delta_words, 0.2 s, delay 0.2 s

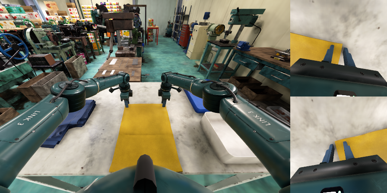R 133 489 504, 0 100 -5, 0 -5 -100, 30. L -128 489 500, 0 100 -4, 0 4 100, 30. Base. Head 0 40. Camera 504, 0 64 77, 100 0 0

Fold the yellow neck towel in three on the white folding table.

R down 2 away 2 close 8 L down 1 away 2 close 8 B500500500 E501500
